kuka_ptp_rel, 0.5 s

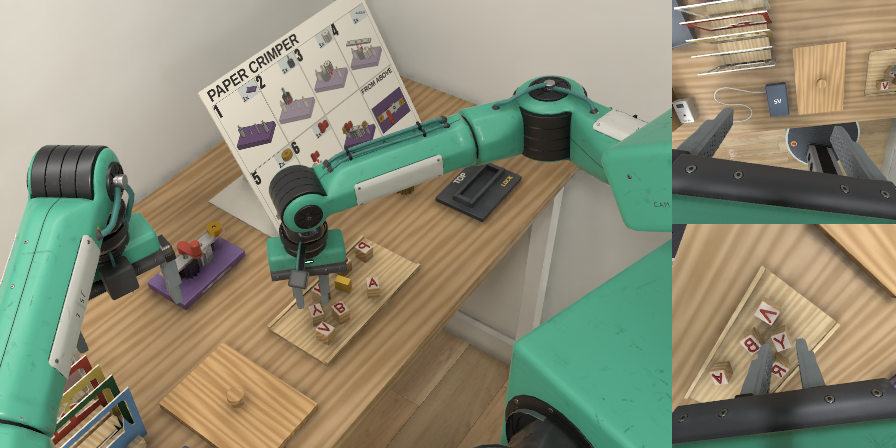R joints 85 1 -94 75 86 -85 -78, 587 119 64, 0 0 -100, 46 89 0, 27. L joints 111 67 -91 106 -77 105 -140, 519 399 295, 0 0 -100, 0 -100 0, 110. Torso joints 584. Camera -141 503 1013, 62 -37 -70, -57 -82 -6

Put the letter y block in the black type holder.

R: PTP_REL {A1 -0.45, A2 0.19, A3 -0.16, A4 0.22, A5 -0.31, A6 0.16, A7 -9.50}
